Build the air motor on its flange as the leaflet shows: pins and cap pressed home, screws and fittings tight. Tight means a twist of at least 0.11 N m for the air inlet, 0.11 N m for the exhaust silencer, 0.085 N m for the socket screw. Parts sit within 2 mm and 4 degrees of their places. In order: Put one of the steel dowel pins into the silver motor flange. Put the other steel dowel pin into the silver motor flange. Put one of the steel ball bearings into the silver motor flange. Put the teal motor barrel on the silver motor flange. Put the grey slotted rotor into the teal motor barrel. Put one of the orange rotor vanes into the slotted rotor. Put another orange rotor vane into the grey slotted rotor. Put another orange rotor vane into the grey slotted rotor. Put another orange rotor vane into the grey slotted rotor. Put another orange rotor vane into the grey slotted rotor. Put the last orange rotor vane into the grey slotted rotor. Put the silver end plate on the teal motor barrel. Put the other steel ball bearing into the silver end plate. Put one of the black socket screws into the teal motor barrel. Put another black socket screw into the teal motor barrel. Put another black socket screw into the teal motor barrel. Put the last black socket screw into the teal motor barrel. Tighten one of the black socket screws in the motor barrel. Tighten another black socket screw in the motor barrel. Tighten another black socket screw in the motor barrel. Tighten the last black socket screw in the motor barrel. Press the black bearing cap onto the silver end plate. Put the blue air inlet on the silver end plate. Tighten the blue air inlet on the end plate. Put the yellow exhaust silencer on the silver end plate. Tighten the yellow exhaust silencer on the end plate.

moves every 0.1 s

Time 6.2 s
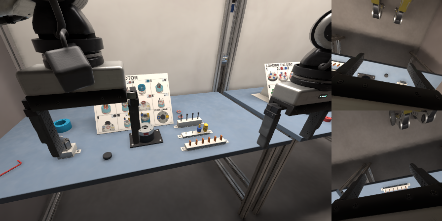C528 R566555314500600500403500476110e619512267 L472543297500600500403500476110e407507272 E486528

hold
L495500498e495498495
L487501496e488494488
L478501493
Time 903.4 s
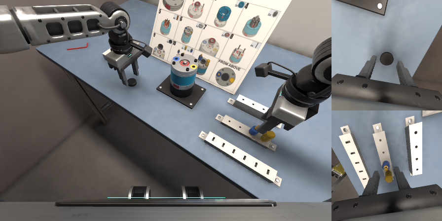C557 R569592297500600500558500581038e628533256 L468603352500600500445500416052e417533303 E500557

hold
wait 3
L500501500
L499503500500500500497
L499506500500501500507
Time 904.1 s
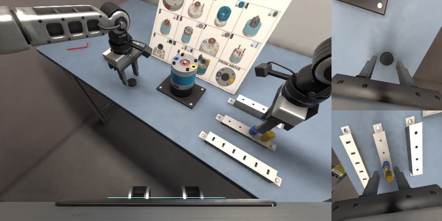C557 R568592297500600500558500581038e628533256 L468604352500600500445500416049e417533303 E500557

L499508500
L499509500
L499508501500499500497
L499506501
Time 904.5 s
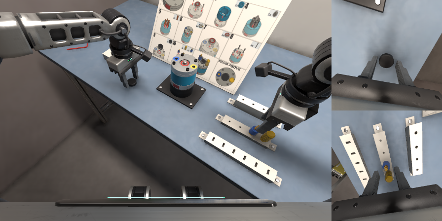C557 R568592297500600500558500581038e628533256 L467607352500600500445500417046e417535303 E500557

L500503500
L500501500
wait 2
L500500500500500500460
L500500500500500500460
L500500500500500500460
hold
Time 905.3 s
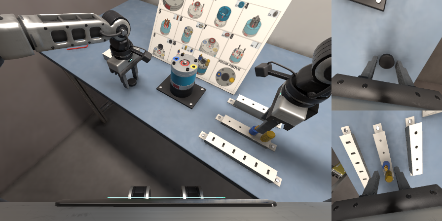C557 R568592297500600500558500581038e628533256 L467608352500600500445500416046e417535303 E500557

hold
L500500500500500500465
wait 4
L501496500
L501492500
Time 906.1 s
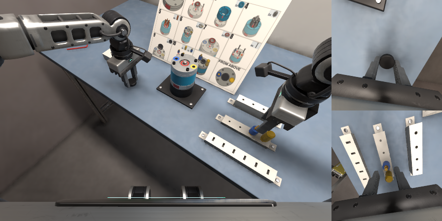C557 R568592297500600500558500581038e628533256 L467608352500600500445500416035e417535303 E500557

L500484500
L501476501
L506468499
L512465497
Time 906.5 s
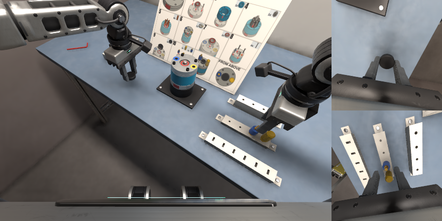C557 R569592297500600500558500581038e628533256 L468598352500600500445500416035e417531303 E500557

L518464497
L522465497e512480504
L523465497
L523466497
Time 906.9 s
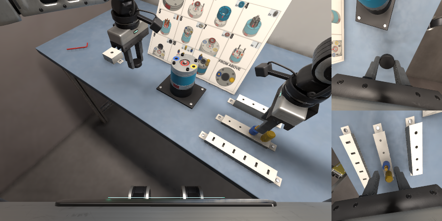C557 R569592297500600500558500581038e628533256 L477582351500600500445500416035e421522305 E500557

L524468496
L527471495
L533477494
L539484493
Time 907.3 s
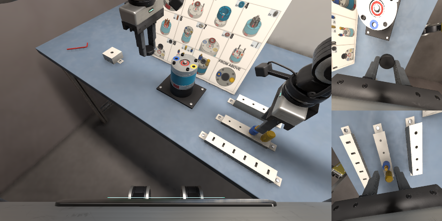C557 R569592297500600500558500581038e628532256 L489569349500600500445500416035e431516307 E500557

L541492494
L541497495
L541500494
L539502493
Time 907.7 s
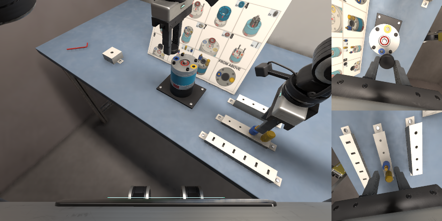C557 R568592297500600500558500581038e628533256 L507567346499600500445499416035e446515308 E500557

L529508494
L518514497
R500500500 L508514499
L502509499
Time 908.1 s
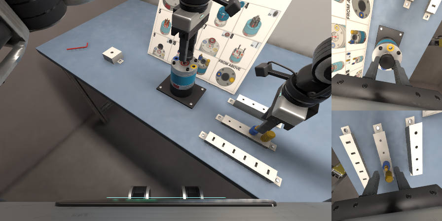C557 R569592297500600500558500581038e628532256 L517572344500600500445500416035e454518308 E500557

L500504499
hold
hold
hold
L498500500
